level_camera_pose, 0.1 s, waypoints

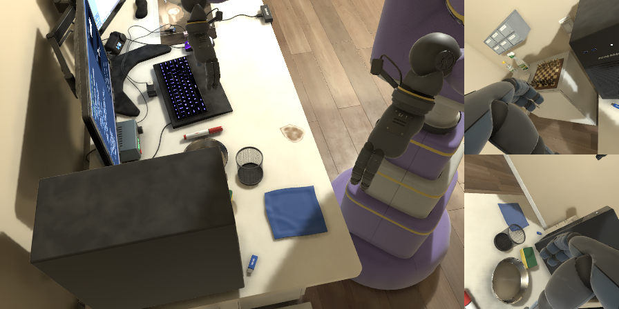R -134 822 863, -23 97 -11, 39 -1 -92, 83, tips 17 -11 104, 26 92 107, 7 92 107. L 212 625 412, 0 100 0, 57 0 82, 83, tips 17 11 104, 26 -92 107, 7 -92 107. Camera 1095, -6 82 57, 100 7 0
R466706466477597489539499408083t500500500i500500500m500500500 L553656353500600500557500582083t500500500i500500500m500500500

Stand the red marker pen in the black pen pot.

R466714466477597490539500408083 L553665353500600500557500582083
